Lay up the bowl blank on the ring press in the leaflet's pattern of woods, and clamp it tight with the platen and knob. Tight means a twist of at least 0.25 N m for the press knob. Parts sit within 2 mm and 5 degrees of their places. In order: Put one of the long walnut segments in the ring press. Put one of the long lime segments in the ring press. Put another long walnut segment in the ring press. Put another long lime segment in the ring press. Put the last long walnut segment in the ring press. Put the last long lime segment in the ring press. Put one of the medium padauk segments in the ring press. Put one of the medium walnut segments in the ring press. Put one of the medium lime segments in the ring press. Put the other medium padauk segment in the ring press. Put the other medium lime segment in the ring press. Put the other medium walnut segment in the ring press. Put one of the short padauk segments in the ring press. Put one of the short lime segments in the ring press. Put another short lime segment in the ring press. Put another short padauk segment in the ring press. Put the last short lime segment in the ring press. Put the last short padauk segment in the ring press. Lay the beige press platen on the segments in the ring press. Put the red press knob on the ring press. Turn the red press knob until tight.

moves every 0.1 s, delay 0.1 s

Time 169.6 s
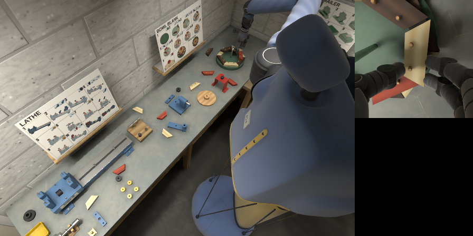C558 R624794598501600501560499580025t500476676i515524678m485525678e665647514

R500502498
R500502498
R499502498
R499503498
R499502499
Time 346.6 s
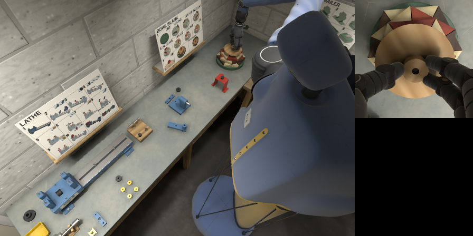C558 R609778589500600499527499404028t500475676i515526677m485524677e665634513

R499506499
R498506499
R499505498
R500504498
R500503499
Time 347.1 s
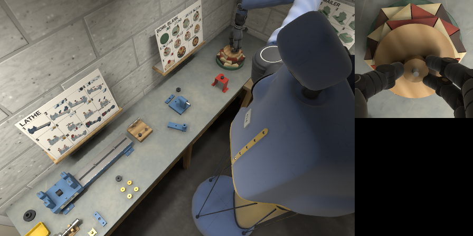C558 R609782588500600499527499404028t500475676i515526677m485524677e664635514

R499502499
R499502499
R500503499
hold
hold
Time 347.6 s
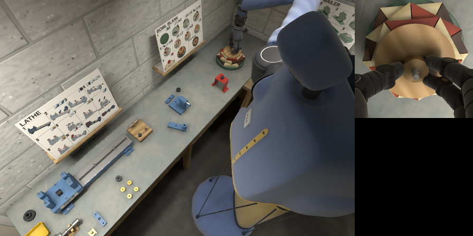C558 R609784589500600499527499404023t500477675i515523677m485522677e663636515

R499501499t500511497
Ri500492498m500492498
Rt500508498i500494498m500494498
R500499498t500506499i500496499m500496499
R500498498t500504499i500497499m500497499e496508503
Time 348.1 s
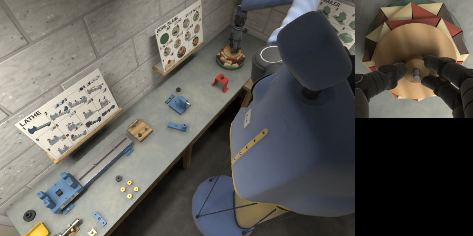C558 R609784589500600499527499404020t500479675i515522677m485521677e663636515

Rt500502500i500499500m500499500e496507503
Rt500500499i500501500m500501500
Rt500498500i500502500m500502500
Rt500497500i500503500m500503500
Rt500496500i500504500m500504500
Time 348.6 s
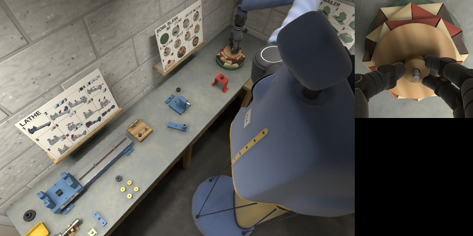C558 R609784589500600499527499404024t500477675i515524677m485523677e663637514

Rt500487501i500512501m500513501
Rt500488501
Rt500491501
hold
Rt500498500m500502500
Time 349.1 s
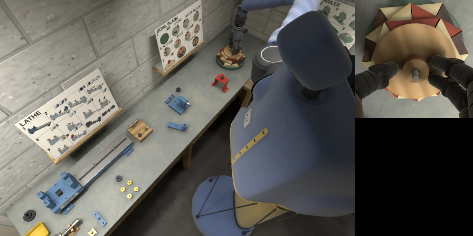C558 R609784589500600499527499404050t500463676i515536678m485536678e663637514

Ri500501500
Rt500499500
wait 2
R499494499
R499488499
R499482498
R498479497t500499500i500501500
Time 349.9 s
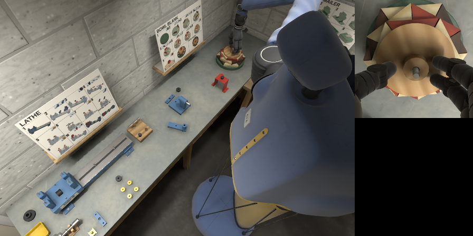C558 R609782589500600499527499404052t500462676i515537678m485537678e664636514

R494481490500497500500
R489487480500493500500t500498500i500502500m500502500e501497499
R484493471500489500500e502498498
R481498464499486500500t500498500i500502500m500502500e501498499
R479501460499484500500e500497500
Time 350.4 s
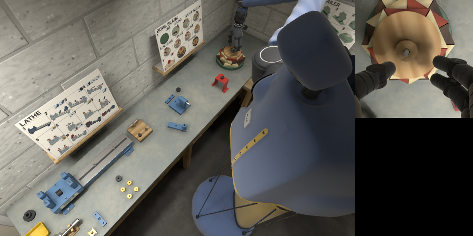C558 R604774579500600499539499408055t500460676i515538678m485538678e668630510

R480502461500483500500t500498500i500502500m500502500e499497500
R482505460500483501500e497498501
R484508462500483501500t500498500i500502500m500502500e497500502
R483511462500483501500e495502504
R483515463500484500500e491505507
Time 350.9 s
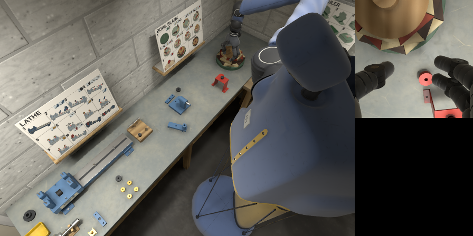C558 R594777558500600500566500425060t500458676i515540678m485540678e669628510

R483518466500485500500e489507509
R484519471500487500500e487508510
R487519478499490500500
R491517484499493500500
R493512490500496501500
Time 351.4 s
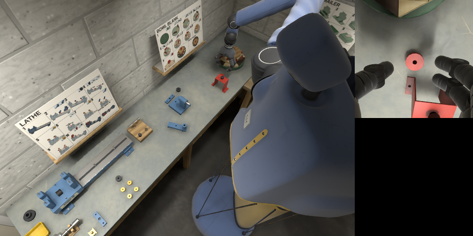C558 R586788543500600500582500443061t500458676i515541678m485541678e663631514

R496507493500497501500
R499502496
hold
R500499499
hold
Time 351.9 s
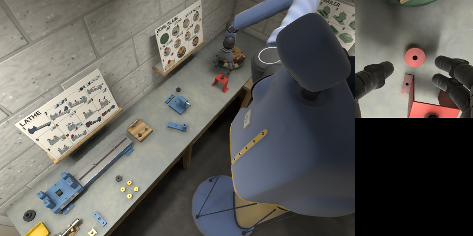C558 R585791541499600500584500446061t500458676i515541678m485541678e662631515

hold
hold
R499502499
R499507499
R500514498e490510507
R500518498e489512508
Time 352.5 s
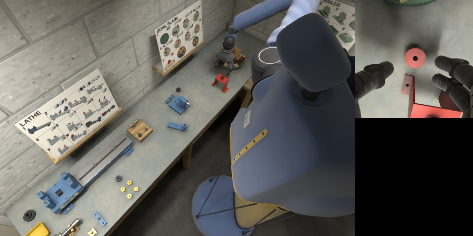C558 R585794541499600500584500446061t500458676i515541678m485541678e660633516

R500518499t500503500i500498500m500498500e488512508
R500517500501500499500t500501500i500499500m500499500e488510508
R500515499t500503500i500497500m500497500
R500512498500500500500t500500501i500500501m500500501
R500510499
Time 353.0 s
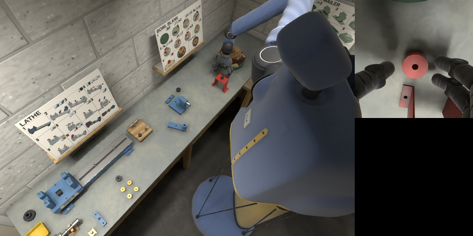C558 R585804541500600500584500446057t500460676i515539678m485539678e655637519

R500507499i500501500m500501500
R499503499
hold
hold
Rt500505500i500496500m500496500
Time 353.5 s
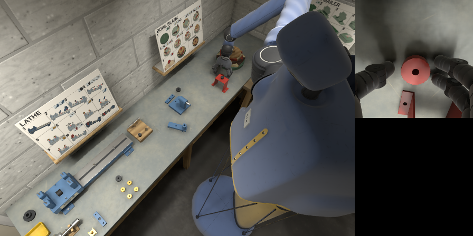C558 R585807541500600500584500446058t500459677i515540678m485540678e654638520

Rt500513500i500488500m500488500
Rt500513500i500488500m500488500
Rt500506500i500494500m500494500
Rt500503500i500495500m500495500
Rt500509497i500494498m500495498
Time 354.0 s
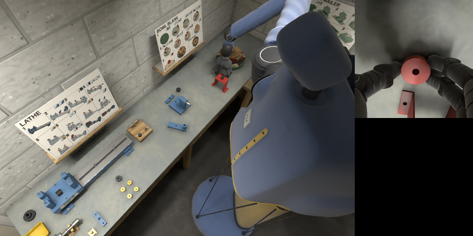C558 R585807541500600500584500446036t500471677i515530678m485529678e654638520

Rt500517494i500488496m500489496
Rt500519493i500486496m500488496
Rt500517494i500487496m500489497
Ri500486496m500489497
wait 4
R501498499
hold
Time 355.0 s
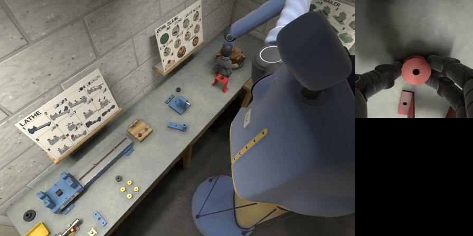C558 R585807541500600500584500446032t500473676i515529678m485527677e654638520

hold
hold
R500495499
R500490499
R500487499e505499497
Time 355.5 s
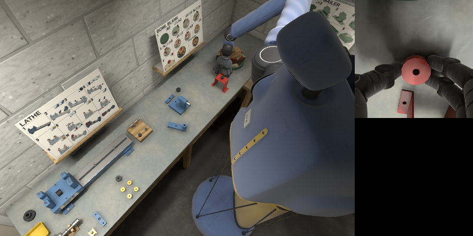C558 R585805541500600500584500446032t500473676i515529678m485527677e655637519

R499484500
R500478502500499500500
R501471505500497500500
R503465509500493500500e511488492
R505461513500490500500e512487491
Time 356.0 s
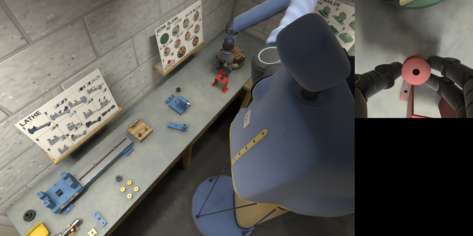C558 R586792543500600500587500451032t500473676i515529678m485527677e661631515

R508463517500486500500e509484492
R511467521500484499500e504484495
R511473522500482499500
R511479522500482499500
R511484521500482499500
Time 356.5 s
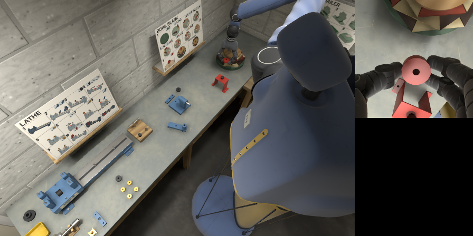C558 R592776555500600500598500479032t500473676i515529678m485527677e665622511

R511486521500483499500e496493501
R511488521500483500500
R511490521501482500500
R511491520501482499500
R510492520501483499500e490496506
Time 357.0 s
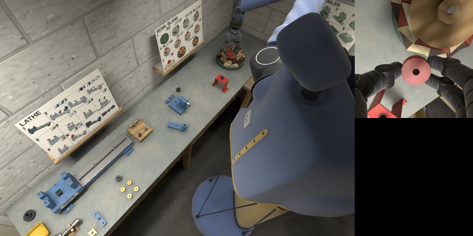C558 R598771567501600501599499513032t500473676i515529678m485527677e663616511

R510493521500483499500e490498506
R510495520500484499500e489499507
R509496517500487500500
R508496515501489500500
R507498512501491500500
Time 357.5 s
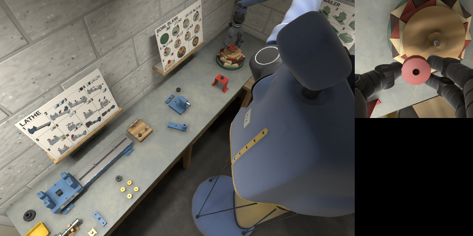C558 R603769577502600501592498540032t500473676i515529678m485527677e660613512

R506499511500494500500
R506500510500495499500
R506501510501494499500
R505503510501494500500
R505503509500495500500e491509507
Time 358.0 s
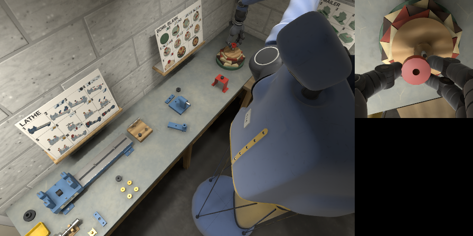C558 R607770584502600501586498550032t500473676i515529678m485527677e657612514

R505503508500496500500
R504502506500497500500
R502500503500498500500
hold
hold
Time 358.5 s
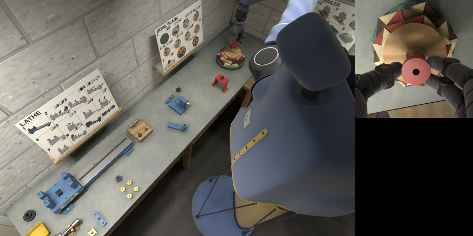C558 R608772587502600501584498555032t500473676i515529678m485527677e656614515

R500500499
R500502500500500501500
R499503500
R499503500499500501500
hold
hold
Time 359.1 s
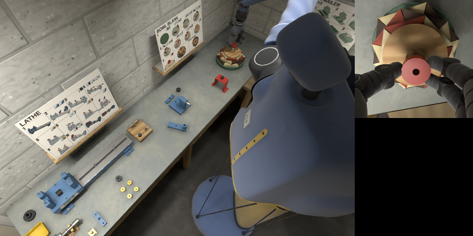C558 R608773587500600500584500555032t500473676i515529678m485527677e655615515

hold
R500499498
R499500498
R499501498
R499502499
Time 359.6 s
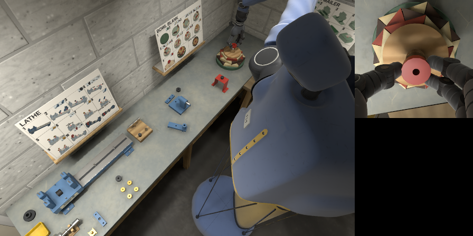C558 R608774587500600500584500555032t500473676i515529678m485527677e655615516

R499502499
R499501499
R499500498
hold
hold
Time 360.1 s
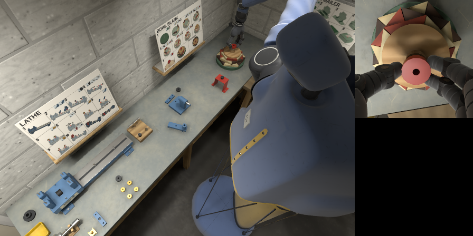C558 R608775587500600500584500555032t500473676i515529678m485527677e654616516

R500500499
hold
R499501499
hold
hold
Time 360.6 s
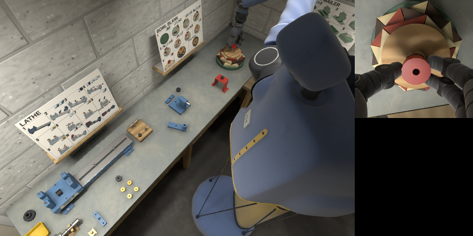C558 R608776587500600500584500555027t500476675i515527677m485524677e654616516

Rt500511497i500487496m500493499
Rt500509497i500488496m500494499
Rt500508498i500489497m500495499
R499499499500501500500t500506499i500492498m500497500
R499499499500507500500t500505499i500493498m500498500e499510503
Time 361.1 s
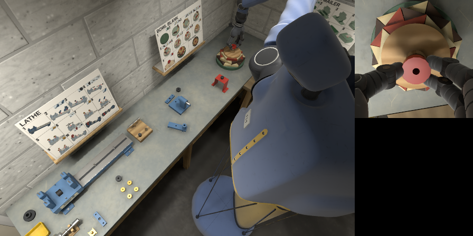C558 R608776587500600500584500554028t500475676i515527677m485524677e654616516

R499499499500513500500t500504499i500494499m500499500e502512502
R499498499500516500500t500503499i500495499m500499500e501512502
R499498499500518500500t500502499i500497499m500501500
R498499499500518500500t500501499i500497499
R499499499500518500500t500501500i500498500m500501500
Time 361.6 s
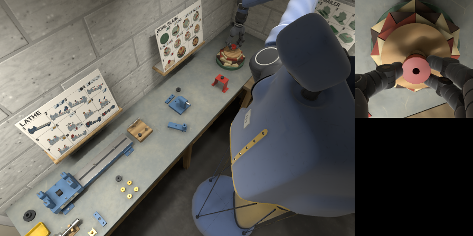C558 R608776587500600500595500530029t500475676i515527678m485526678e657619515

R499498500500518500500t500502500i500496499
R499498500500517500500t500504499i500494498m500497499e501513502
R499498499500511500500
Ri500494499
hold
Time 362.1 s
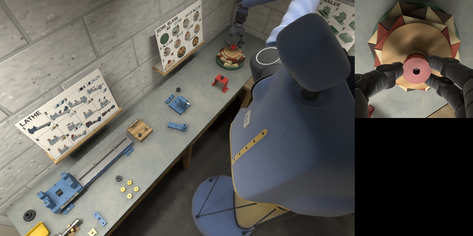C558 R608777588500600499600501504030t500475676i515527678m485526678e659623515

Ri500495499
R499498499501501500500m500497500
R499498499500508500500t500503500i500496499
R499498499500515500500m500498500
R499499500500518500500t500502499
R499499500500518500500t500501499i500497499m500499499e500514503
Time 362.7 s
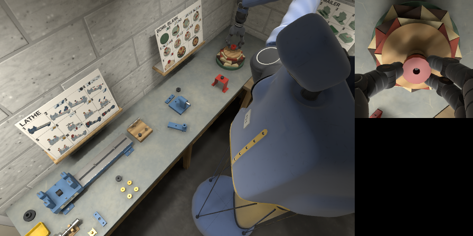C558 R608776588499600500599501489030t500475677i515528678m485527678e660624514

R499499500500518500500e500514503
R499499500500518499500t500501500i500498500e499513503
R499499500500518499500t500503499i500497499m500498499
R499499500500519500500t500505499i500495499m500496500
R499499499500518500500
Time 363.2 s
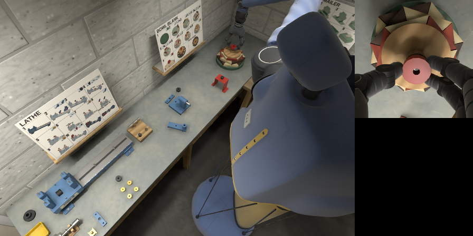C558 R608777588500600500590500456031t500474676i515528678m485527678e663629514

R499499499500518500500i500494499m500495499
R499499500500518500500t500504499i500496499m500497499e499513502
R499499500500518500500t500502499i500497499m500498499e499514502
R499499500500518500500e498513503
R499499499500518499500t500501500m500499500e498512503
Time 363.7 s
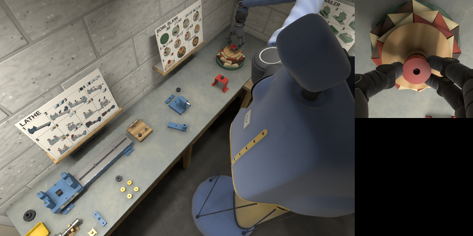C558 R608777589499600500569500428030t500474676i515528678m485527678e665633513

R499500499500518499500t500502499m500497499
R499500499500517500500t500504499i500495499m500496499
R499499499500510500500
R499499499500504500500t500505499i500494499m500495499
hold
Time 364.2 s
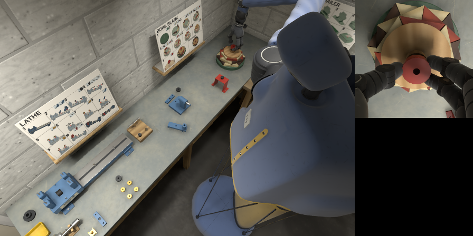C558 R608777589500600500547500412030t500474676i515527678m485527678e667637512

R499499499
R499499499500502500500t500504499i500496499m500496499
R500499499500511500500t500503499m500498499
R500499500501523500500e500514501
R501499500500534500500t500502499i500497499e502520500
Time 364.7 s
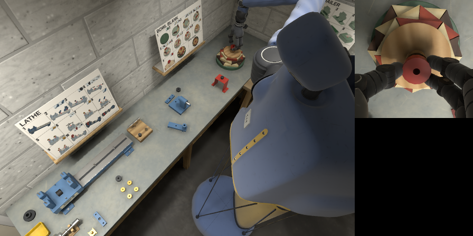C558 R609777589500600500531500405030t500474676i515528678m485527678e668639511

R501499499500542500500t500503499i500495499m500496499e502523499
R501499499500547500500t500504499m500495499e502524499
R501499499500550500500t500506498i500493498m500494499e502525500
R502499499500551500500t500507498e500523501
R502499498500551499500e500524499
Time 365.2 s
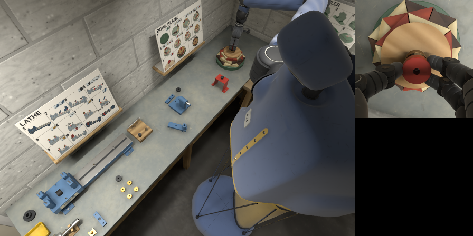C558 R609777589499600500454500411030t500474676i515528678m485527678e672648509

R501499498500550499500e499523499
R501499498500550500500t500506499e498522501
R501499497500549500500e499522499
R501499497499548500500t500505499m500495499e498522499
R500500497499548500500i500494499m500496499e496520500
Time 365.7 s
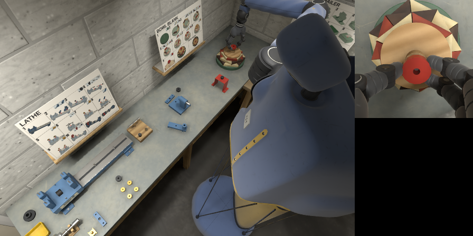C558 R610777588500600500400500495031t500474677i515528678m485527678e675662505

R500499497500548500500t500503499i500495499m500497499e496519500
R500499497500547499500i500496499e496519500
R500499496500548500500e495519501
R499499497500546500500i500495499e495518500
R499499497500543500500t500504499i500494498m500495499e494509503
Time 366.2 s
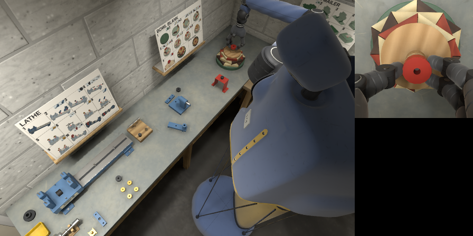C558 R610777587500600500434500575032t500474677i515529678m485528678e676671503

R498499497499543500500t500505499i500493498m500494499e494497506
R498499498499546500500
R498499498500546500500
R498499498500541500500m500495499e495490506
R498499498500532500500t500504499i500495499m500496499e494475510
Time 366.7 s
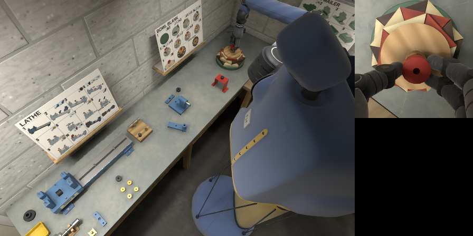C558 R609777587500600500504500600031t500474677i515528678m485527678e676672503

R499499498500517499500m500497499e494483508
Re495496504
hold
Ri500495499
Rt500502499i500497499m500498499
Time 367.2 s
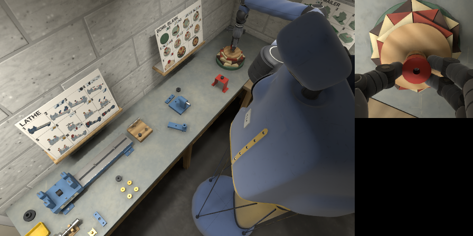C558 R609777587500600500526500597032t500474677i515528678m485527678e676665505

Rt500501500i500499500m500499500
Rt500499500i500501500m500501500
Rt500497500i500502500m500503500
Rt500496500i500504500m500504500
Rt500493500i500505500m500505500
Rt500489500i500510500m500509500
Ri500506500m500507500
